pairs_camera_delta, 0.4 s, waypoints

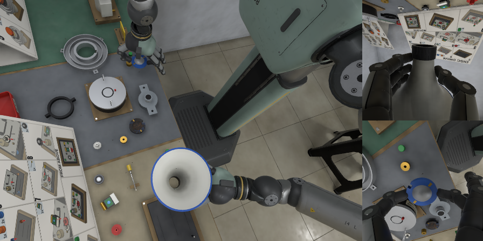R -144 -201 795, -20 34 92, 98 14 16, 48, tips 0 -35 132, 23 82 143, 0 31 131, -23 85 142. L -11 154 585, -99 -12 -4, -9 91 -39, 38, tips 0 29 145, 23 -25 146, 0 -26 146, -23 -33 146. Base. Camera 766, 20 -34 -92

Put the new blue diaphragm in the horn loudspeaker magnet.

R: position x=-22 y=+17 z=-50 rotation rx=-6.7 ry=+12.1 rz=+32.4 grip=-14 thumb thumb_x=+0 thumb_y=+6 thumb_z=-1 index index_x=+0 index_y=-5 index_z=+2 middle middle_x=+0 middle_y=-8 middle_z=-3 ring ring_x=+0 ring_y=-5 ring_z=+2 | L: position x=+0 y=+0 z=+0 rotation rx=-0.1 ry=+0.0 rz=+0.3 grip=-14 thumb thumb_x=+0 thumb_y=-10 thumb_z=-2 index index_x=+0 index_y=+5 index_z=-1 middle middle_x=+0 middle_y=+8 middle_z=-2 ring ring_x=+0 ring_y=+5 ring_z=-1 | base forward=+0 left=+0 turn_left=+0.0
